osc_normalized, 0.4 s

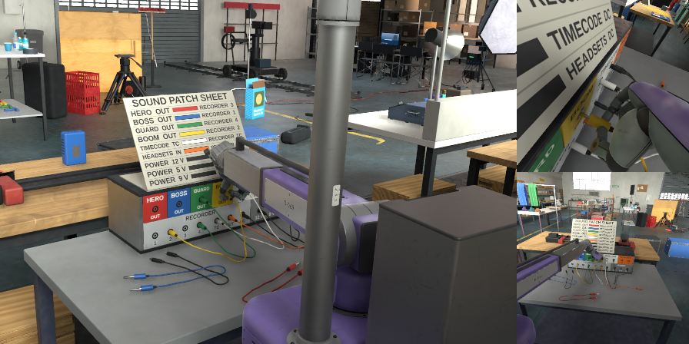R 876 -175 131, 35 15 -93, 16 -98 -10, 0, tips 18 36 104, 19 59 104, 7 33 70, -8 29 64, -17 31 56. Base. Camera -680 690 751, 81 -51 -28, -52 -85 4

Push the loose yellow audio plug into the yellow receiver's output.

[0.043, 0.002, 0.010, 0.000, 0.000, 0.000, 1.00, 0.000, 0.000, 0.000, 0.000, 0.000, 0.000, 0.000, 0.000, 0.000, 0.000, 0.000, 0.000, 0.000, 0.000, 0.000, 0.000, 0.000, 0.000]
